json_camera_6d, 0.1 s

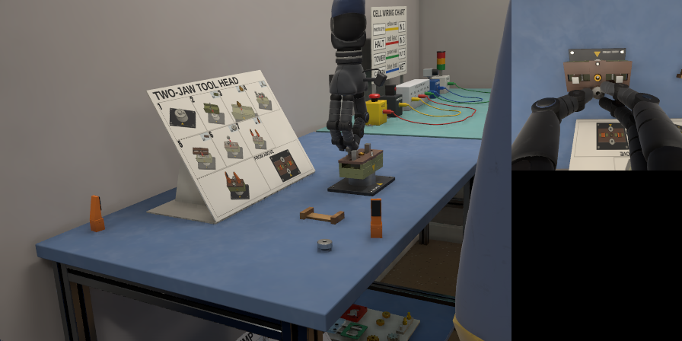R 220 -68 1296, 7 97 25, -61 23 -76, 10, tips 0 -17 176, 15 15 177, -15 15 178. Camera 1233, -7 -97 -25
{"arm": {"position": [0.220, -0.068, 1.296], "rotation": [0.790, 0.101, -0.605, -0.610, 0.234, -0.757], "gripper": 0.010, "thumb": [0.000, -0.017, 0.176], "index": [0.015, 0.015, 0.177], "middle": [-0.015, 0.015, 0.178]}}

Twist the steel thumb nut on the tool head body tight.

{"arm": {"position": [0.221, -0.066, 1.295], "rotation": [0.541, 0.173, -0.823, -0.839, 0.187, -0.512], "gripper": 0.000, "thumb": [0.000, -0.014, 0.175], "index": [0.015, 0.014, 0.177], "middle": [-0.015, 0.013, 0.177]}}
